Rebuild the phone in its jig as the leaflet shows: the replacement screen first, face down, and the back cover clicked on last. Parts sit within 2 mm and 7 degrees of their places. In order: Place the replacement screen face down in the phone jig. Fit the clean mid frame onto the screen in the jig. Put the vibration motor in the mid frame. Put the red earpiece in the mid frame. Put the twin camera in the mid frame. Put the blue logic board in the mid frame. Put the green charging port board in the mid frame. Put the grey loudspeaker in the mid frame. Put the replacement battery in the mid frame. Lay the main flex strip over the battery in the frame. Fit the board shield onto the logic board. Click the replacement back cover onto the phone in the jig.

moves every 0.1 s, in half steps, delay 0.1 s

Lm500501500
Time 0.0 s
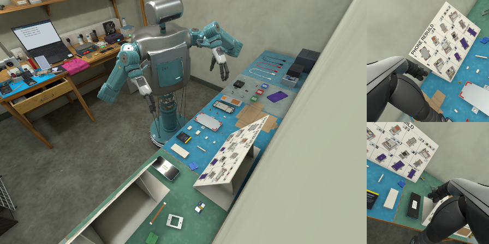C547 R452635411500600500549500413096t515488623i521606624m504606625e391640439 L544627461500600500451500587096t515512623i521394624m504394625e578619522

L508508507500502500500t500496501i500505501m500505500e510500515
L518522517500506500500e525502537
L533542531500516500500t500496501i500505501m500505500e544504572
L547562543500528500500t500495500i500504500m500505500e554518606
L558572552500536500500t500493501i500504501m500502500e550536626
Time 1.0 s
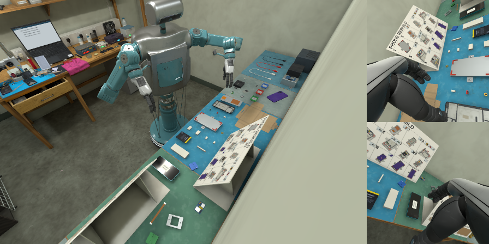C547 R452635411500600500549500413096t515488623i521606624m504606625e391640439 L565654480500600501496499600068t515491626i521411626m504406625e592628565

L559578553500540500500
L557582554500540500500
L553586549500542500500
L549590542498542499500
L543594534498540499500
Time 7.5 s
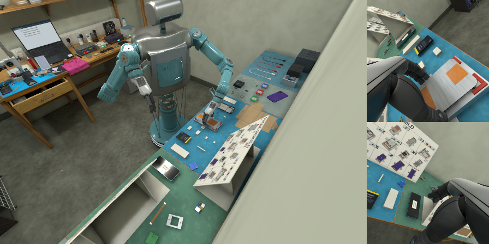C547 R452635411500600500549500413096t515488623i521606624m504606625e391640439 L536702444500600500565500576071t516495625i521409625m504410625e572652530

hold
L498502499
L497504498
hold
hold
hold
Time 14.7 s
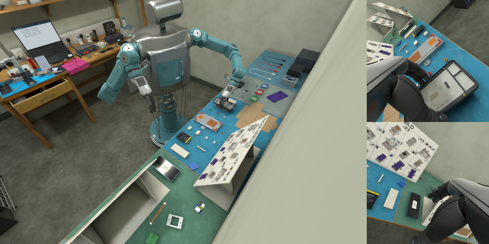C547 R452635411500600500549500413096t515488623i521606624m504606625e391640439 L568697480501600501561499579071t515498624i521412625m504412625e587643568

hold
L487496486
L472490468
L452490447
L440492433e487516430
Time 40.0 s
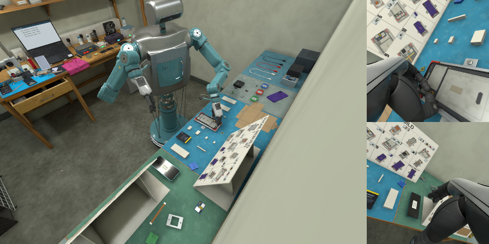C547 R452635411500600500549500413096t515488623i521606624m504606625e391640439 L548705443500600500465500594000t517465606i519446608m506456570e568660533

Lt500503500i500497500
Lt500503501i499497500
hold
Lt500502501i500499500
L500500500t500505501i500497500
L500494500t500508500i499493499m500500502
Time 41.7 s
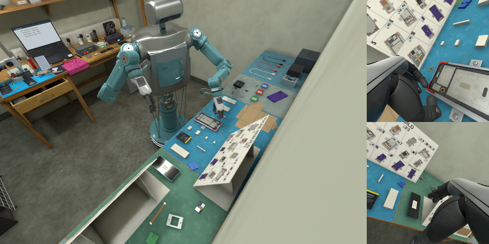C547 R452635411500600500549500413096t515488623i521606624m504606625e391640439 L550697447500600500465500594010t518471606i518435607m506457574e572658536

L521494528500546500500
L522496529500552500500
L522496529500556500500
L522498529500558500500
L521504531500558500500
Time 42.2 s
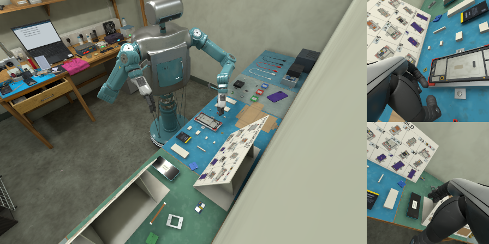C547 R452635411500600500549500413096t515488623i521606624m504606625e391640439 L555696454500600500506500600010t518471606i518435607m506457574e580652546

L521508531500556500500
L518512529500556500500
L511518525502554501500
L501526519502540501500
L494530510500522500500
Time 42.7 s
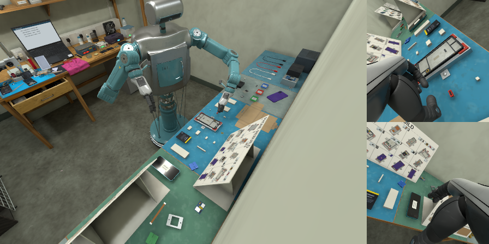C547 R452635411500600500549500413096t515488623i521606624m504606625e391640439 L560698461500600500555500583010t518471606i518435607m506457574e583648551

L494520506
L497506501500502500500
hold
L500500500
L499502502
L491508504
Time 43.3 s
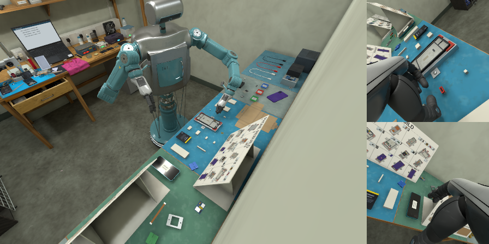C547 R452635411500600500549500413096t515488623i521606624m504606625e391640439 L559702463500600500563500577010t518471606i518435607m506457574e582650550

L484514504
L481522505e498504499
L484526504500502500500
L490522501
L495516501
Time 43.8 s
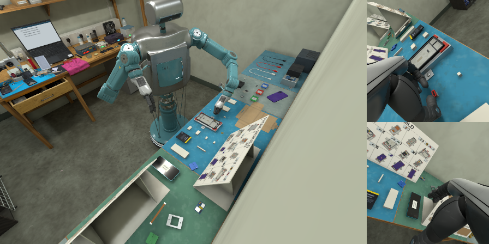C547 R452635411500600500549500413096t515488623i521606624m504606625e391640439 L555707464500600500564500577010t518471606i518435607m506457574e582651551

L500508500
hold
L500500500
Lt500498500i500502500
Lt500496500i500505500
Lt500496500
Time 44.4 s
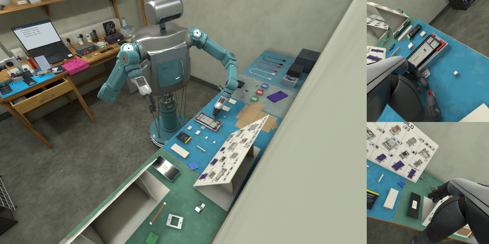C547 R452635411500600500549500413096t515488623i521606624m504606625e391640439 L554709464500600500564500577009t518470606i518436607m506457574e581652551

Lt500497500i501505500
Lt500498500i501505500
Lt500498500i501505500
Lt500502499i500500499
Lt500501499i500500499m500500499
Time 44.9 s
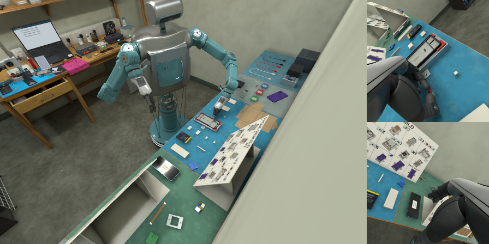C547 R452635411500600500549500413096t515488623i521606624m504606625e391640439 L554709464500600500564500577003t518467607i519442608m506457574e581652551

Lt500499499i500502499m500500498
L500496500m500500497
L499488502
L500482500m500500498
L499478497
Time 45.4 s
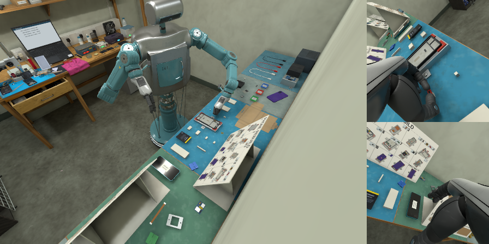C547 R452635411500600500549500413096t515488623i521606624m504606625e391640439 L554708464500600500564500577003t518467606i518442608m506456571e582651551

L498474499
L497474501
L499482502
hold
hold
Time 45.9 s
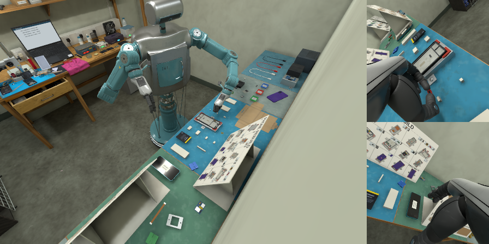C547 R452635411500600500549500413096t515488623i521606624m504606625e391640439 L554702464500600500564500577003t518467607i518442608m506456570e583649551

hold
L497494485
L494490466502500501500
L490490441
L488494421501500503500
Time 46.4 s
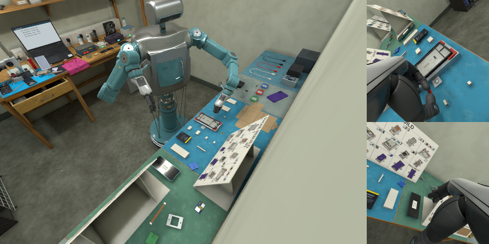C547 R452635411500600500549500413096t515488623i521606624m504606625e391640439 L553700459500600501564500577003t518467607i518442608m506456570e582649547

L485496406502500504500
L483500402
L485508410502502501500
L490516425
L495522453
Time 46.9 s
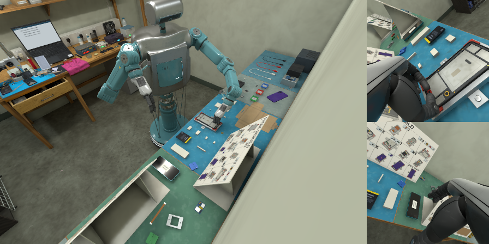C547 R452635411500600500549500413096t515488623i521606624m504606625e391640439 L550701435497600503565500576003t518467607i518442608m506456570e570648523

L498522480
L500514496
L501506498
hold
hold
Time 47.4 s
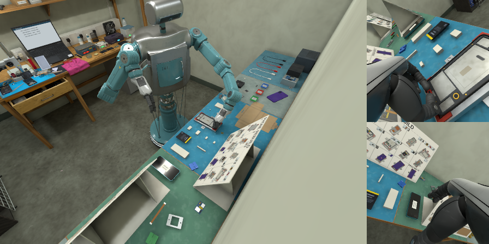C547 R452635411500600500549500413096t515488623i521606624m504606625e391640439 L549705431497600503565500576003t518467607i518442608m506456570e563648516

L499504502500496500500
L498506503
L498504503500496500500
hold
L500502500
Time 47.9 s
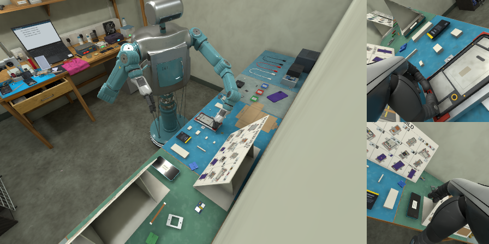C547 R452635411500600500549500413096t515488623i521606624m504606625e391640439 L549705431497600503563500578003t518467607i518442608m506456570e564649517

hold
L500500500
hold
Li500501500
Lt500501500i500499500
Lt500502500i500498500
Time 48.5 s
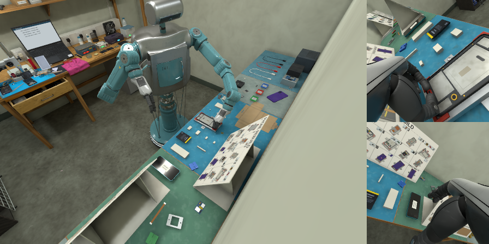C547 R452635411500600500549500413096t515488623i521606624m504606625e391640439 L549705431497600503563500578003t518467606i518442608m506456570e564649517

Lt500503501i500497500
Lt500502500i499496500m500500502
hold
Lt500499500m500500502
L500498500t500501500i500497500m500500502
L500492500
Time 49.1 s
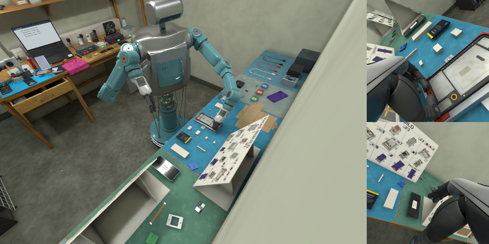C547 R452635411500600500549500413096t515488623i521606624m504606625e391640439 L549705431497600503563500578008t518469607i518438608m506457572e564649517

L502482501
L508470502498500499500m500500501
L515464502497500498500
L520468502496500495500
L520478502
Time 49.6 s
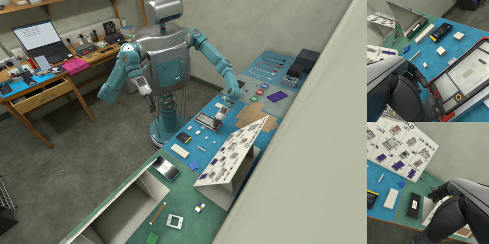C547 R452635411500600500549500413096t515488623i521606624m504606625e391640439 L551700432498600501563500578010t518470607i518435608m506457574e566647519

L512490500
L504498500
Le504494500
hold
hold
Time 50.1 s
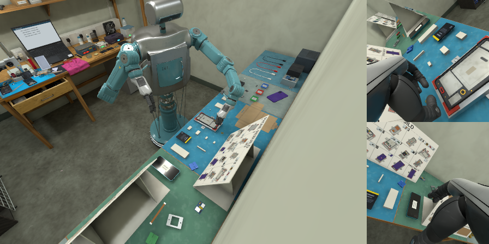C547 R452635411500600500549500413096t515488623i521606624m504606625e391640439 L553697432500600501563500578010t518470607i518435608m506457574e568645519

B500501501
B502506509
B506515524
B510526540
B513535553
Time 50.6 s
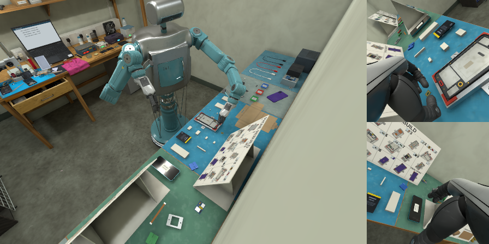C547 R459635411500600500552500414096t515488623i521606624m504606625e398640437 L560696436500600501560500580010t518470607i518435608m506457574e573645524

B514540561
B515542564
B514541563
B513536556
B510528545
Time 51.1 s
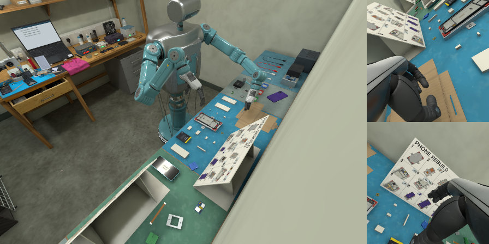C547 R515635422500600500570500429096t515488623i521606624m504606625e449640432 L607697468499600500540500592010t518470607i518435608m506457574e599645557

B507519530
B503509514
hold
hold
hold
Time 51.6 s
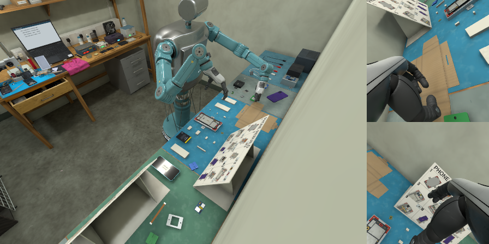C547 R538635430500600500577500436096t515488623i521606624m504606625e471640434 L624697486499600500531500595010t518470607i518435608m506457574e607645573

hold
hold
hold
L508494514500502500500t500502500i500499500
L521488531500504500500t499506501i499496500
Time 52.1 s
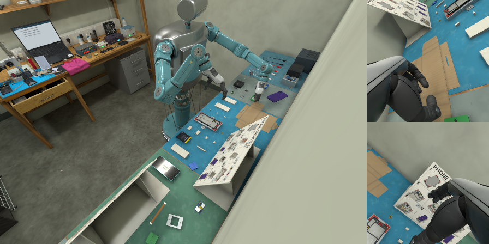C547 R537635430500600500577500436096t515488623i521606624m504606625e470640434 L624697485499600500531500595010t518470607i518435608m506457574e607645572

L535490555500508500500t499505500
L546494573500512500500
L550498585500516500500
L550498589500518500500
L550500589500516500500
